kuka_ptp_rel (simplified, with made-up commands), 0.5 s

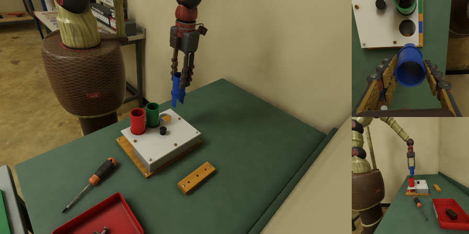R joints -36 8 33 96 1 43 108, 456 310 220, -1 1 -100, -96 -29 1, 48. Torso joints 300. Base. Camera 1033 8 581, -68 36 -64, 40 91 9

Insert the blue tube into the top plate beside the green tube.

PTP_REL {A1 5.90, A2 0.10, A3 1.43, A4 1.26, A5 -0.14, A6 -2.77, A7 -5.80}
GRIP(35.7)
